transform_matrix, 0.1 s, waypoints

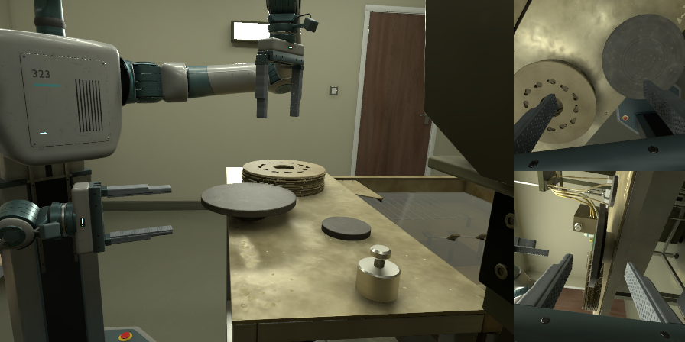R 429 45 37, 47 88 -1, 0 -1 -100, 78. L 497 341 234, 0 0 -100, 0 -100 0, 128. Camera 988 -345 272, -62 76 -22, 77 64 2
right matrix: 0.883 -0.005 0.469 0.429 -0.469 -0.006 0.883 0.045 -0.002 -1.000 -0.007 0.037; gripper: 0.078
left matrix: 1.000 0.001 -0.002 0.497 0.001 -1.000 -0.002 0.341 -0.002 0.002 -1.000 0.234; gripper: 0.128

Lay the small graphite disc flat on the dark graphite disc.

right matrix: 0.884 -0.001 0.467 0.428 -0.467 0.000 0.884 0.042 -0.001 -1.000 0.000 0.037; gripper: 0.081
left matrix: 1.000 0.000 -0.001 0.497 0.000 -1.000 -0.001 0.341 -0.001 0.001 -1.000 0.234
